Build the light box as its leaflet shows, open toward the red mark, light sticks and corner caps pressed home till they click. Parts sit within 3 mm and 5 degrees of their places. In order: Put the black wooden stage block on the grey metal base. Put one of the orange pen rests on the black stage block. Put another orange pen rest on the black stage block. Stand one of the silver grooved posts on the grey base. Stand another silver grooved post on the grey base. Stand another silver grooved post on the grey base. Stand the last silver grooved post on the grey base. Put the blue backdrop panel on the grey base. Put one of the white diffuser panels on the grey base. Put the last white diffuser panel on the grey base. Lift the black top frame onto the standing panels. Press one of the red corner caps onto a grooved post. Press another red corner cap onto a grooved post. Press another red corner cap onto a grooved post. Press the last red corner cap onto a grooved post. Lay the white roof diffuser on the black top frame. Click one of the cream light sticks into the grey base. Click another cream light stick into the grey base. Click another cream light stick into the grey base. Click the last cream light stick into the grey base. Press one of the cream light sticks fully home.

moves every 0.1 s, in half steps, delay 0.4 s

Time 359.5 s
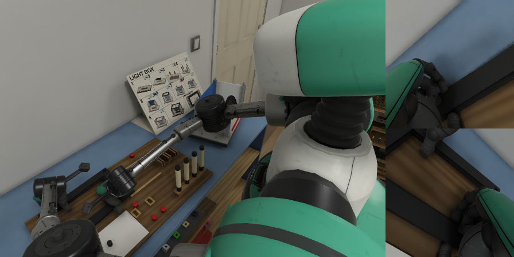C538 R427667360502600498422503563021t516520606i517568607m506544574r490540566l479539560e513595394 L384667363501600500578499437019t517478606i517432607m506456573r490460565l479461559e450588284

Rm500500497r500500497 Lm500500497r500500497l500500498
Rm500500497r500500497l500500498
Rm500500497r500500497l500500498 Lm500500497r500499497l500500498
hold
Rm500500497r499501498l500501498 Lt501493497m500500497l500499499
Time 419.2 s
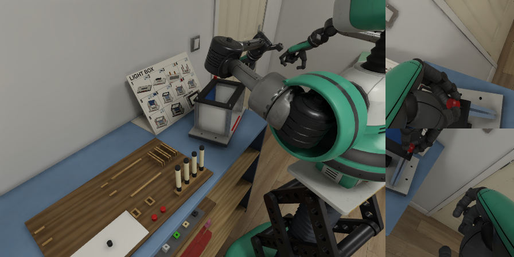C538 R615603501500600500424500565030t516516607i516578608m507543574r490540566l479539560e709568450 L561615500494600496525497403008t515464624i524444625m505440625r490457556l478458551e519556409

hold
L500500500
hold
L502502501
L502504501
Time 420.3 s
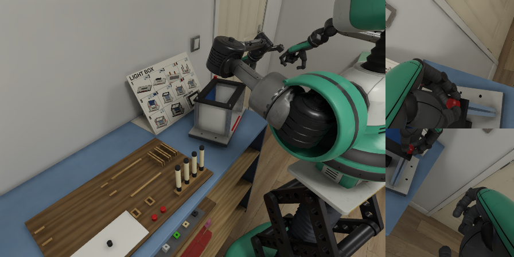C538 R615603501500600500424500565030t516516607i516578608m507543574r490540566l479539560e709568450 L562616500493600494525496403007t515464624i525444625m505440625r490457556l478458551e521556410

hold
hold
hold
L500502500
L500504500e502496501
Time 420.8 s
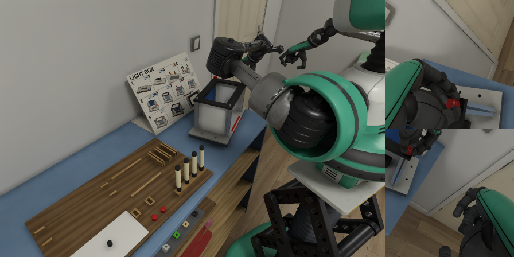C538 R615603501500600500424500565030t516516607i516578608m507543574r490540566l479539560e709568450 L562617499493600494525496403007t515464624i524443625m505440625r490457556l478458551e521557410

L499506498
L498506499
L500508500
L500506500
L500508500
L498510499
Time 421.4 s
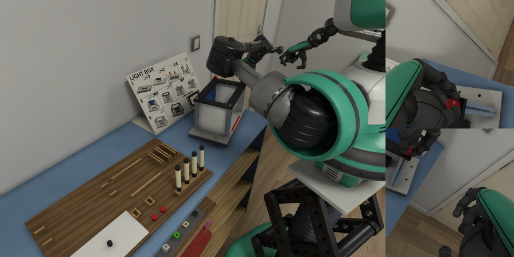C538 R615603501500600500424500565030t516516607i516578608m507543574r490540566l479539560e709567450 L561618499493600494525496403007t515464624i524443625m505440625r490457556l478458551e521556410

hold
L501510498t501482494
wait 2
Lt501481493i498507498
hold
L501508498
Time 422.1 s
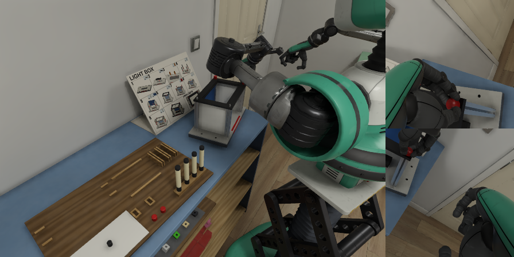C538 R615603500500600500424500565030t516516607i516578608m507543574r490540566l479539560e709567450 L562619500493600495525497403007t515465624i523444624m505441625r490457556l478458551e521557410

hold
L500504500
L499502498
L499500498
L498498499
L500496500
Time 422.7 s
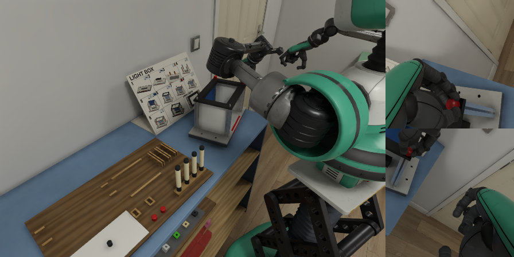C538 R615603500500600500424500565030t516516607i516578608m507543574r490540566l479539560e709567450 L562618500493600495525497403007t515465624i523444625m505441625r490457556l478458551e521557410

L500494500
hold
L500494500
hold
hold
hold
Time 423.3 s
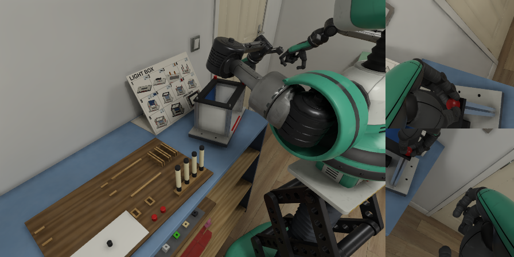C538 R615603501500600500424500565030t516516607i516578608m507543574r490540566l479539560e709568450 L561618500493600494525496403008t515465624i523443625m505440625r490457556l478458551e521557410

L500498500
L500500500
L501502498
L501502498
L501504498
hold
L501504498
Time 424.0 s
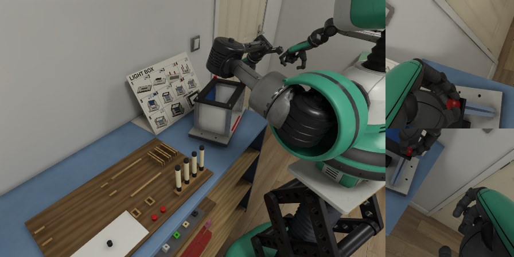C538 R614603501500600500424500565030t516516607i516578608m507543574r490540566l479539560e709567450 L561618500493600494525496403008t515465624i523443625m505440625r490457556l478458551e521557410

hold
L500504500
hold
Lt500486495i499506498m500508496
Lt500495499i500502500m500503499
Lt500501500i500499500m500499500
Lt500501500i500498500m500498500
Lt500501500i500497500m500498500
Lt500502499i500497500m500497500
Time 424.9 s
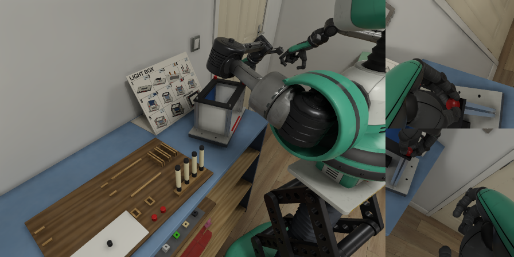C538 R615603501500600500424500565030t516516607i516578608m507543574r490540566l479539560e709567450 L562618500492600494525496403008t515465624i523444625m505441625r490457556l478458551e521557410

Lt500505499i500492500m500494500r500501501l500501501
Lt501509500i500485500m500490500r500501502l500500503
Li500484501m501493500r500502506l500501504
Li501492501r500501504l501503504
Li501500500r500501507l501502504
Li501503500m501497501r500501505l501501503
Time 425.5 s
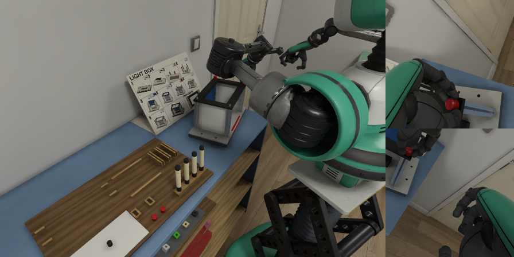C538 R615603501500600500424500565030t516516607i516578608m507543574r490540566l479539560e709567450 L562619500493600494525496403019t514471624i523439624m505434625r490457556l478459552e521557410

Lr500501503
Lr500500501l500500502
Lm500497502r500500501
hold
L500500500
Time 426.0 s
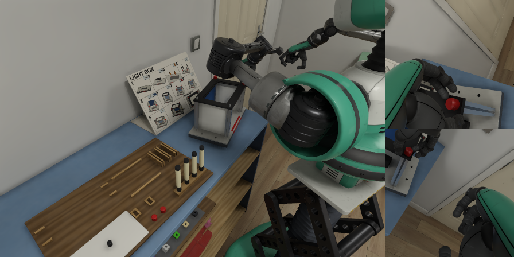C538 R615603501500600500424500565030t516516607i516578608m507543574r490540566l479539560e709567450 L562619500493600494525496403032t515477624i524429625m507430624r490460565l479461558e521557410

L498498499
L498490499
L500482500
L502474501m500501499
L501470498m500502499
L493470490501498498500
L479476479501496498500e478480481
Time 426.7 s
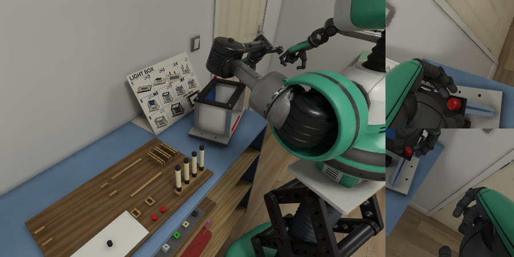C538 R615603501500600500424500565030t516516607i516578608m507543574r490540566l479539560e709567450 L561617499493600494525496403033t515477624i524429625m507428626r490460566l479461560e521557410

L459486461501492498500
L443494446502490499500
L435494438502488499500
L431494435501486498500e442488440
L429494434501486498500
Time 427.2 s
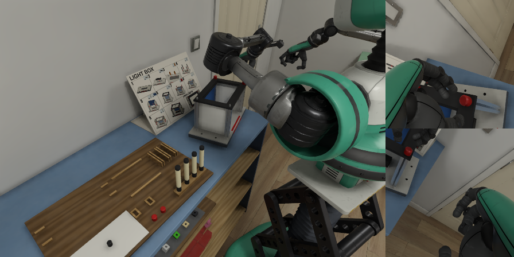C538 R615603501500600500424500565030t516516607i516578608m507543574r490540566l479539560e709568450 L559611497493600494527496404033t515477624i524429625m507429625r490460566l479461560e518553407

L429498434500486500500
L430498432500486500500
L428498432501486498500e455498423
L426498431501486498500
L428498432501486498500
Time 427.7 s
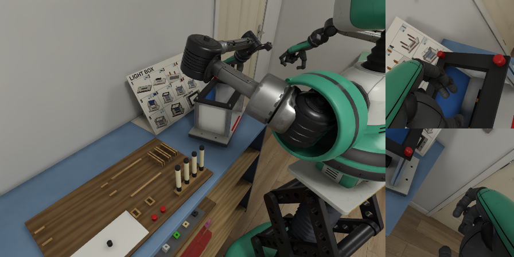C538 R614603501500600500424500565030t516516607i516578608m507543574r490540566l479539560e709568450 L541609480496600496539498408033t515477624i524429625m507429625r490460566l479461560e502550392

L431496435502486499500
L433498435501488498500
L433498435500488500500e482512418
L431498435500486500500
L429500434501486498500
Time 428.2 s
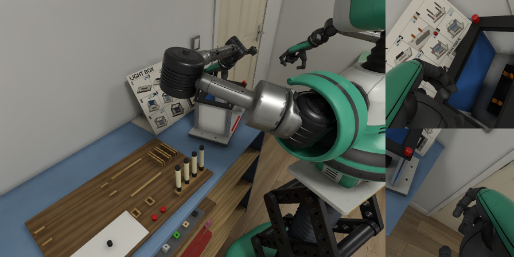C538 R614603501500600500424500565030t516516607i516578608m507543574r490540566l479539560e709568450 L522609462498600498550499414033t515477624i524429625m507429625r490460566l479461560e490552371

L429498434502486499500
L432498433502486499500
L436502432501486498500
L441512429500484500500
L444520426500480500500
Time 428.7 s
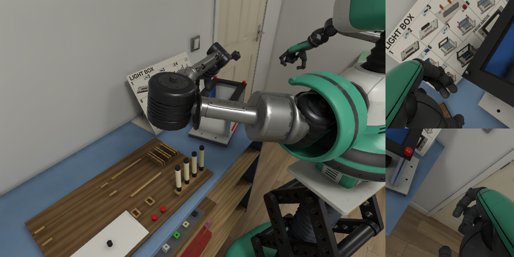C538 R615603501500600500424500565030t516516607i516578608m507543574r490540566l479539560e709568450 L503609445499600499560500420033t515477624i524429625m507429625r490460566l479461560e485557348

L451524426500480500500
L454528427498480499500
L453530424498480501500
L452530422498480501500
L452530422500478500500e543536435
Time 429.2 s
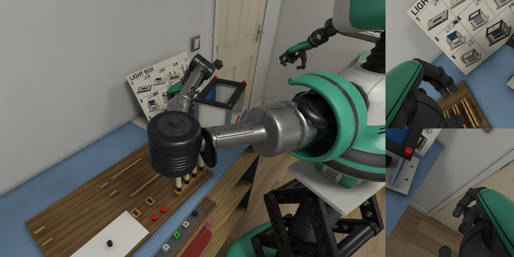C538 R615603501500600500424500565030t516516607i516578608m507543574r490540566l479539560e709568450 L487611426500600501572501431033t515477624i524429625m507429625r490460566l479461560e488566325

L451530424500478500500
L452530426500480500500
L453534424498480499500
L451528424500480500500
L449526423500480500500
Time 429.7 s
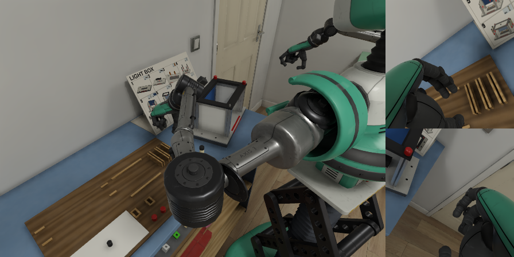C538 R614603501500600500424500565030t516516607i516578608m507543574r490540566l479539560e709568450 L474619405500600501584501446033t515477624i524429625m507429625r490460566l479461560e497575307

L451528424500480500500e540518468
L455528425499480502500
L471534427498482501500
L490536426498488499500
L513544425500494500500e569514462
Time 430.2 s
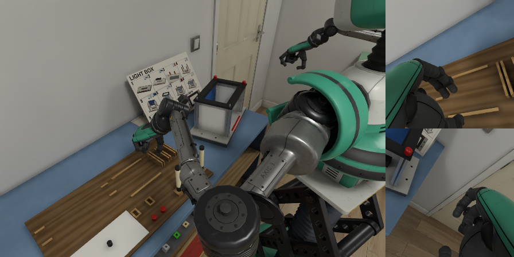C538 R615603501500600500424500565030t516516607i516578608m507543574r490540566l479539560e709567450 L460627385500600501593500462033t515477624i524429625m507429625r490460566l479461560e509581294

L532546424
L540546426e582490461
L538548432e563456468
L533546443e541440479
L526544453e524442488
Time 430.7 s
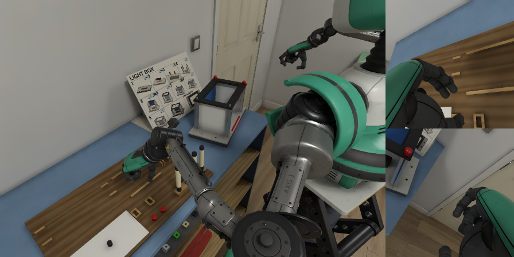C538 R614603501500600500424500565030t516516607i516578608m507543574r490540566l479539560e709568450 L457638364500600501596500473033t515477624i524429625m507429625r490460566l479461560e522584285

Re500496500 L515540471e503458497
L506536487e484476506
L501526498
L500526500e482494505
L499512502
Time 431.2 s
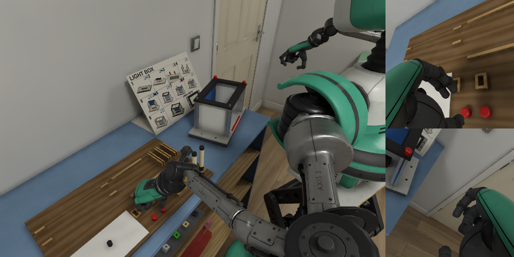C538 R615603501500600500424500565030t516516607i516578608m507543574r490540566l479539560e709568450 L466650348500600500596500473033t515477624i524429625m507429625r490460566l479461560e538574277

L500506500e486488506
hold
hold
hold
hold
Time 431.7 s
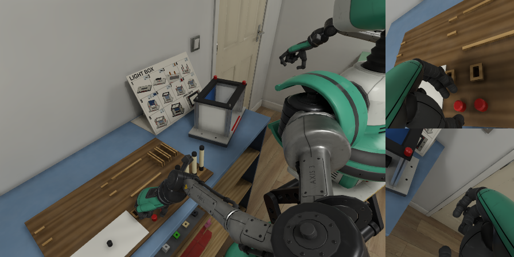C538 R614603501500600500424500565030t516516607i516578608m507543574r490540566l479539560e709568450 L466656348500600501596500473033t515477624i524429625m507429625r490460566l479461560e534570278

hold
L501502498
L499506498
L499510498e488492505
L499510498
L499510498e488492505
L500510500
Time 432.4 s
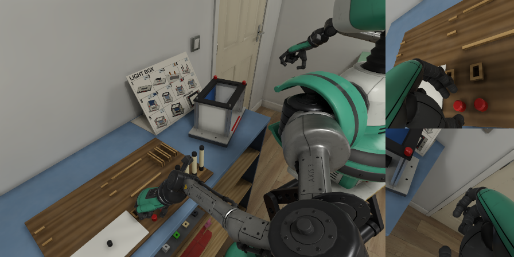C538 R615603501500600500424500565030t516516607i516578608m507543574r490540566l479539560e709568450 L466657348500600501596500473033t515477624i524429625m507429625r490460566l479461560e533569278

L500510500
L500508500
L500508500
L500506500
L500504500
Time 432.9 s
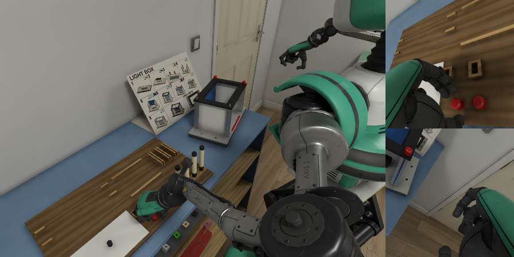C538 R614603501500600500424500565030t516516607i516578608m507543574r490540566l479539560e709568450 L466660347500600501596500473033t515477624i524429625m507429625r490460566l479461560e530567279

hold
hold
hold
Lt500496500i500505500m500505500
hold
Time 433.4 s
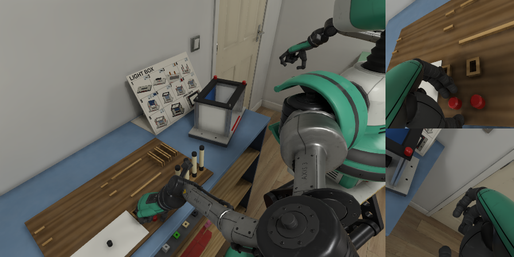C538 R614603501500600500424500565030t516516607i516578608m507543574r490540566l479539560e709568450 L466661347500600501596500473033t515477624i524429625m507429625r490460566l479461560e530568280

Lt500496500i500505500m500505500
Lt500496500i500505500m500506500
Lt500496500i500505500m500505500
Lt500496500i500505500m500506500
Lt500496500i500505500m500506500
Lt500496500i500505500m500506500
Lt500501500i499506500m500501499
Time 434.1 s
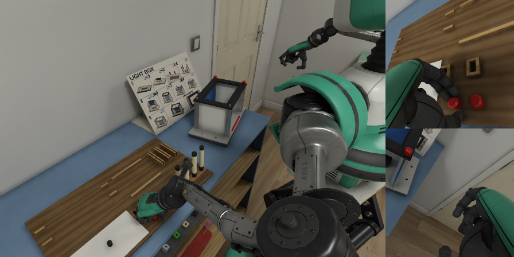C538 R615603501500600500424500565030t516516607i516578608m507543574r490540566l479539560e709568450 L466661347500600501596500473021t515472624i524436625m507436626r490460566l479461560e530569280

Lt500493498i499503499m499504498r500500499l500500499
Lt501484495i498505497m499507496r500500497l501500497
hold
L500500500i499506498r500500497l501499497
Li499507498r500500497
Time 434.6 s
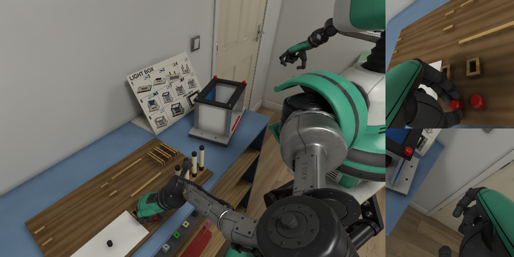C538 R615603501500600500424500565030t516516607i516578608m507543574r490540566l479539560e709568450 L466661347500600501596500473012t515470625i524442626m507443626r490460566l479461560e530568280

Lr500500497l500500498
Lr500500497l500500498
Lt501486495i498508497r500500497l500500498
Lt501485495l500499498
L500498500r500499498l500499498
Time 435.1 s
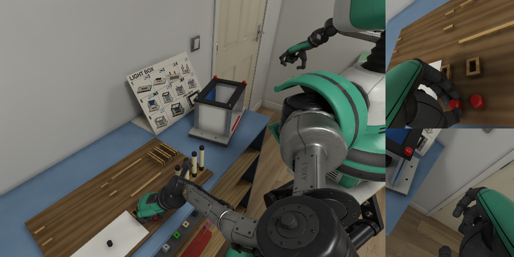C538 R615603501500600500424500565030t516516607i516578608m507543574r490540566l479539560e709568450 L466661347500600501596500473010t515467624i524442626m506443625r490460562l479460556e530569280

L500494500m500507497
L501486498t501484495r500499499l500499499
L500480500i499509497r499499499l500499499
L499476502
L495470511t501483494r500499499
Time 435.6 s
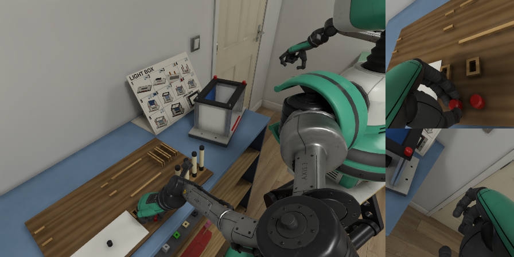C538 R615603501500600500424500565030t516516607i516578608m507543574r490540566l479539560e709568450 L466661347500600501596500473010t515467624i524442625m506443625r490460558l479459552e530568280

L487462525500502500500m499508496r500498499
L477458543500506500500t501482494i497509496
L468454560500506500500i497510496
L464450569500506500500
L463446571500508500500e451508527
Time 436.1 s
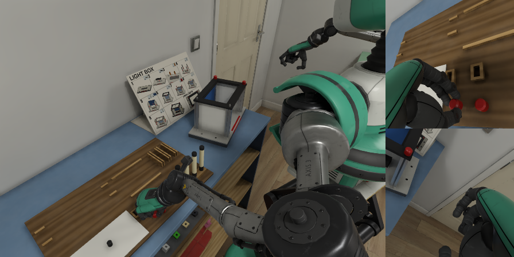C538 R615603501500600500424500565030t516516607i516578608m507543574r490540566l479539560e709568450 L465656348500600501596500473009t515467624i525442625m506443625r490458557l478458551e531565279

L465444571500510500500
L465446571500508500500
L476450570500508500500
L493454569500508500500
L511460572499510502500
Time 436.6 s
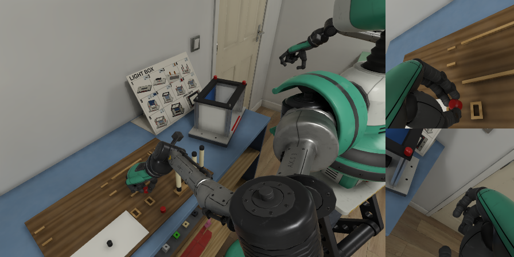C538 R614603501500600500424500565030t516516607i516578608m507543574r490540566l479539560e709568450 L457643364500600501595500468009t515467624i524442625m505444625r490457556l478458551e519565285

L526464576499512502500
L536464577500512500500
L543464577502510501500
L543464577502510501500
L542464579500512500500
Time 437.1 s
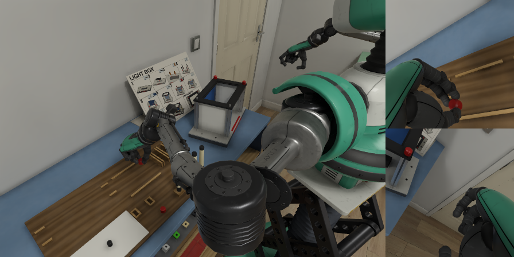C538 R614603501500600500424500565030t516516607i516578608m507543574r490540566l479539560e709568450 L453630383500600500592500460009t515467624i524442625m505444625r490457556l478458551e507566294

L542466579500512500500
L543468577500512500500
L543466577501512498500
L545462577501512498500
L545464577500512500500
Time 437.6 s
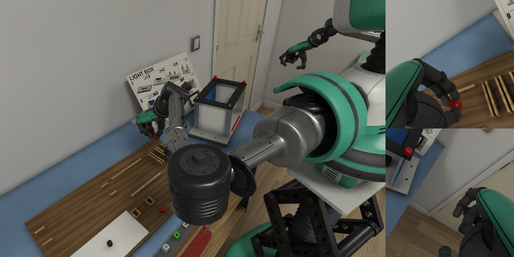C538 R615603501500600500424500565030t516516607i516578608m507543574r490540566l479539560e709568450 L464621404499600501587501450009t515467624i524442625m505444625r490457556l478458551e497568306

L545470577500514500500e472494575
L545478577500516500500
L545486575502520501500
L549494576500524500500
L551494577500526500500
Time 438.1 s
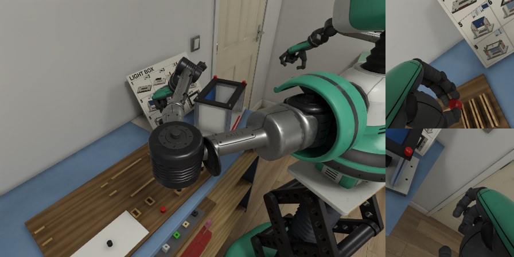C538 R614603501500600500424500565030t516516607i516578608m507543574r490540566l479539560e709568450 L476611424500600500581500441009t515466624i524442625m505444625r490457556l478458551e488570324

L550496579502526501500
L548498578502526501500
L546500573500524500500e504496568
L541502566502522501500i498511496m500507497
L531506551502518501500
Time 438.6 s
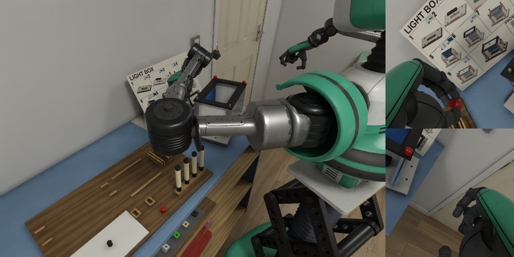C538 R615603501500600500424500565030t516516607i516578608m507543574r490540566l479539560e709568450 L489608445500600500568500427009t515466624i524442625m505444625r490457556l478458551e484569344

L519516528
L509520511502504501500
L503520503
L500514500
L500508500
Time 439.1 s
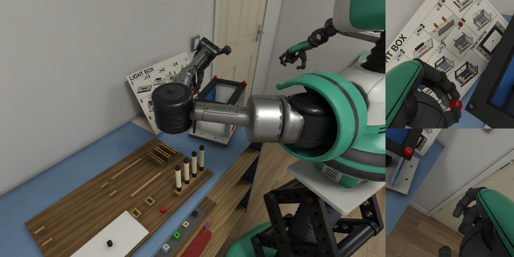C538 R615603501500600500424500565030t516516607i516578608m507543574r490540566l479539560e709568450 L500608463500600500551500414009t515466624i524442625m505444625r490457556l478458551e485569361

hold
L500500500
hold
hold
L501500498
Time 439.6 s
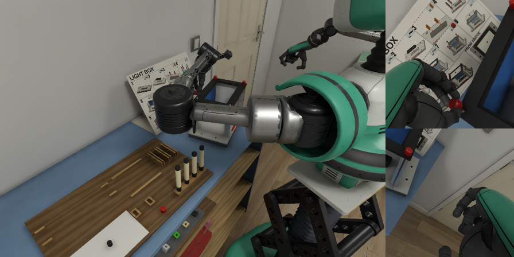C538 R614603501500600500424500565030t516516607i516578608m507543574r490540566l479539560e709568450 L502613465500600501549501413009t515466624i524442625m505444625r490457556l478458551e486571362

hold
L501502496
L502504494
L502504492502500499500
L504504495
L503502497
hold
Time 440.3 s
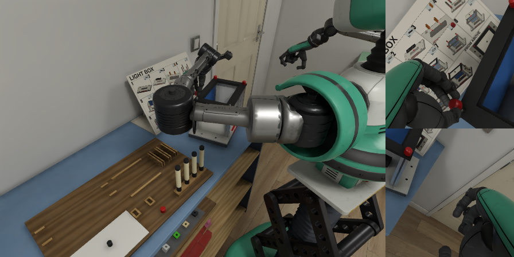C538 R615603501500600500424500565030t516516607i516578608m507543574r490540566l479539560e709568450 L502613465500600501549501413009t515466624i524442625m505444625r490457556l478458551e485571362

L501500498
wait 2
L500500500
L500502500
L500504500
L500504500i498512496m500506498
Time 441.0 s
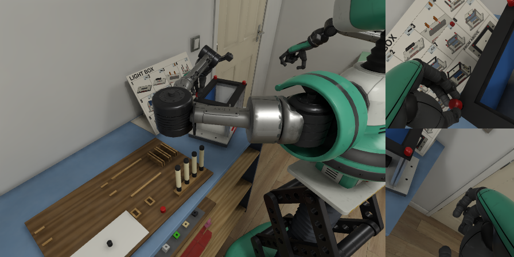C538 R615603501500600500424500565030t516516607i516578608m507543574r490540566l479539560e709568450 L502614464500600502549502413009t515466624i524442625m505444625r490457556l478458551e485571360

L500504500
L500506500
L500506500
L500504500
L500504500
hold
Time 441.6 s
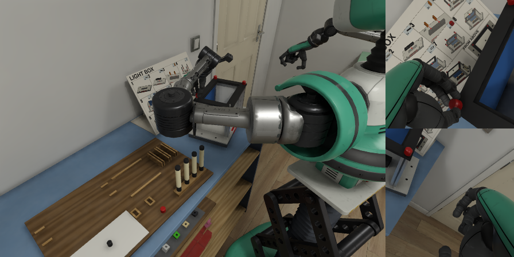C538 R615603501500600500424500565030t516516607i516578608m507543574r490540566l479539560e709568450 L502615464500600502549502413008t514466624i524442625m506443626r490457556l478458551e485572360

hold
hold
L500500500
L500502500
L500506500
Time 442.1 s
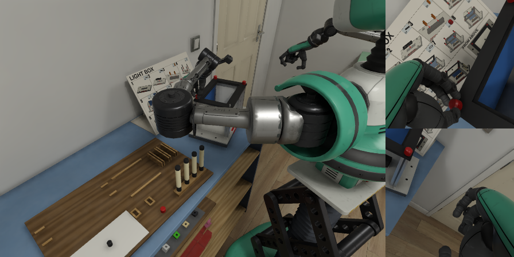C538 R614603501500600500424500565030t516516607i516578608m507543574r490540566l479539560e709568450 L502616464500600502549502413008t514466624i525442625m506443626r490457556l478458551e485572360

L500506500t504483494i497512495m500508497
L500506500
L500506500
L500508500
L500510500
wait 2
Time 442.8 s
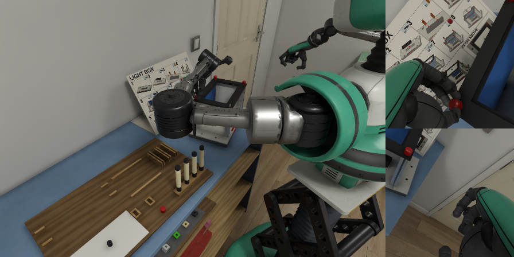C538 R615603501500600500424500565030t516516607i516578608m507543574r490540566l479539560e709568450 L502618464500600502549502413008t514466624i525443625m506444626r490457556l478458551e485573360

hold
L500508500500500500500
L500506500
L501504498
L501502498
hold
L500498500
L502496499
L502496501
